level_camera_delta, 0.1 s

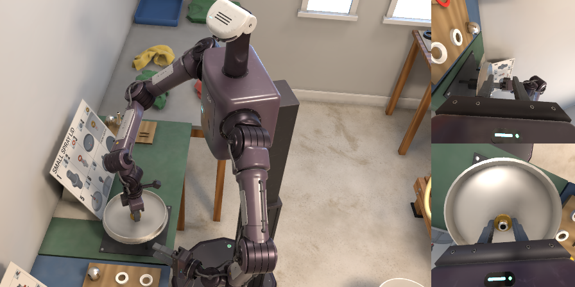R -228 1381 1041, -1 100 0, 37 0 -93, 39. L -126 1315 840, -89 0 46, 0 -100 0, 41. Base. Camera 1476, 4 69 72, 100 -5 0

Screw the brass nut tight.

R500501500500501500515
